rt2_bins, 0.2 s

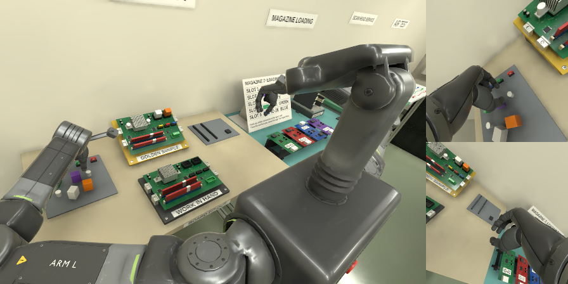R 412 -329 251, 0 0 -100, 100 0 0, 15, tips 15 32 125, 24 61 126, 6 62 125, -10 41 66, -22 39 59. L 606 294 66, 5 0 -100, -100 0 -5, 13, tips 15 -27 124, 15 -67 125, 6 -44 74, -10 -40 66, -21 -39 60. Camera -52 347 638, 58 -56 -59, -59 -79 16

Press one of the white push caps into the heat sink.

0 128 128 128 128 128 128 216 128 128 128 128 128 128 128 128 128 128 128 128 128 128 128 127 125 122 128 128 128 219 128 128 128 128 128 128 128 128 128 128 128 128 128 128 128
